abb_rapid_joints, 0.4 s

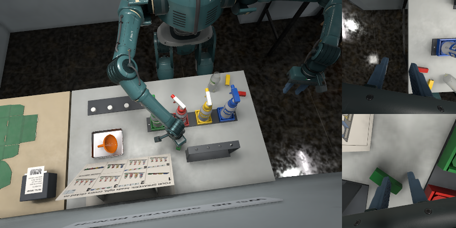R joints 91 15 -134 70 -71 50 110, 527 -131 33, 0 0 -100, -89 -46 -1, 33. L joints 106 76 -103 109 -88 83 18, 434 375 254, 14 -4 -99, -26 -97 0, 40. Torso joints 439. Base. Camera 749 -167 1021, -34 3 -94, 13 99 -1
T_ROB_R: MoveAbsJ [91.3,14.7,-133.7,69.9,-70.6,50.1,110.0], vmax, fine, tool0;
T_ROB_R: g_MoveTo 32.6;
T_ROB_L: MoveAbsJ [105.7,76.0,-103.2,108.7,-88.2,83.1,17.6], vmax, fine, tool0;
T_ROB_L: g_MoveTo 40.3;
Set_torso [438.5];
Set_base [0.0,0.0,0.0];

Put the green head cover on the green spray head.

T_ROB_R: MoveAbsJ [91.0,14.5,-133.7,69.4,-70.3,50.4,109.6], vmax, fine, tool0;
T_ROB_R: g_MoveTo 32.3;
T_ROB_L: MoveAbsJ [105.7,75.9,-103.2,108.6,-88.2,83.1,17.6], vmax, fine, tool0;
Set_base [-0.2,-0.3,0.0];
